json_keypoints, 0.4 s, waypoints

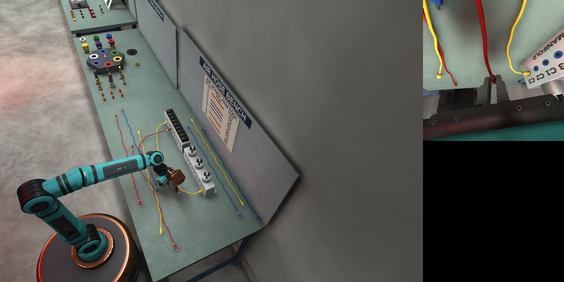R 592 -177 97, 18 -64 -75, 96 27 -1, 12. Base. Camera 204 -811 1450, 45 45 -77, 78 -62 9
{"arm": {"points": [571.3, -99.4, 186.0, 576.8, -180.9, 96.7, 607.9, -172.2, 96.5]}, "base": [0.0, 0.0, 0.000]}

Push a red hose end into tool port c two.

{"arm": {"points": [572.7, -134.8, 182.3, 622.6, -199.0, 93.5, 636.9, -184.6, 93.4]}, "base": [-0.1, 0.0, 0.000]}
